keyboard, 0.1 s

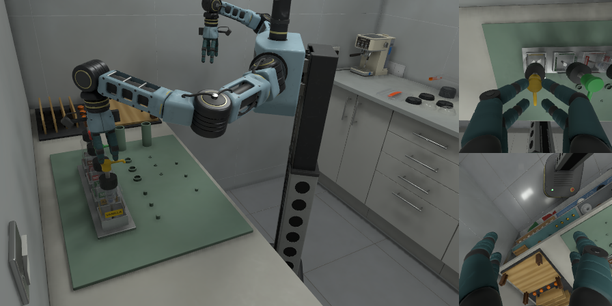R -65 388 1605, 0 100 0, -12 0 -99, 112, tips 19 -66 131, 19 66 131, -19 66 131, -19 -66 131. L -306 486 838, 6 100 0, -45 2 89, 18, tips 19 17 131, 19 -18 131, -19 -17 131, -19 18 131. Base. Camera 736, 3 48 88, 100 -6 0

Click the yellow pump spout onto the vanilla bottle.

L> a2 s1 x9 thumb 0 -1 0 index 0 1 0 middle 0 1 0 ring 0 -1 0
